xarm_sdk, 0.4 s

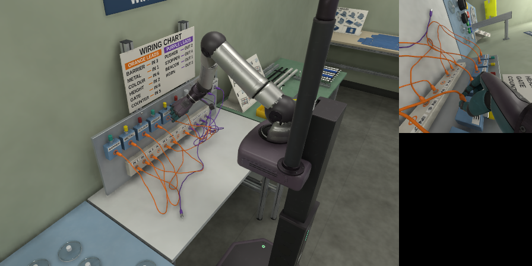R 607 -15 242, 59 6 -80, -9 100 0, 3, tips 14 33 125, 16 57 125, 7 45 63, -10 43 56, -22 42 51. Base. Camera -252 930 1055, 49 -66 -58, -81 -59 0
arm.set_servo_cartesian([607.4, -15.0, 241.9, 179.7, 36.6, -175.1])
arm.set_gripper_position(26)
arm.move_thumb(14.1, 33.2, 124.5)
arm.move_index(15.9, 57.2, 125.4)
arm.move_middle(6.5, 45.1, 62.6)
arm.move_ring(-10.0, 43.2, 55.8)
arm.move_little(-21.8, 42.0, 50.8)
base.move(0.0, 0.0, 0.0)

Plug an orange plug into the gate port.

arm.set_servo_cartesian([606.9, -15.8, 242.2, 179.7, 36.6, -175.1])
arm.set_gripper_position(0)
arm.move_thumb(16.1, 50.2, 119.5)
arm.move_index(17.9, 43.9, 120.6)
arm.move_middle(6.5, 45.1, 62.5)
arm.move_ring(-10.1, 43.4, 55.6)
arm.move_little(-21.2, 41.2, 51.0)
base.move(0.2, -0.1, 0.0)
